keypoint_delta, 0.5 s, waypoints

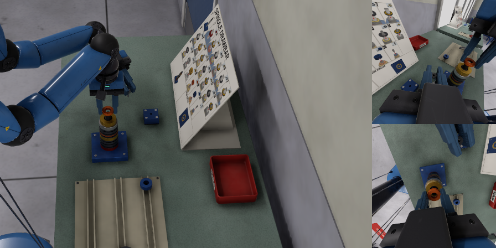R -155 1139 1164, 0 100 0, 99 0 14, 32. L -101 1156 1270, 54 34 -77, -82 0 -57, 14. Base. Camera 2175, 5 71 70, 100 -6 0

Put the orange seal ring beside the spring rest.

R571514388530501505468501496 L500500500512500508489500492 B500500500
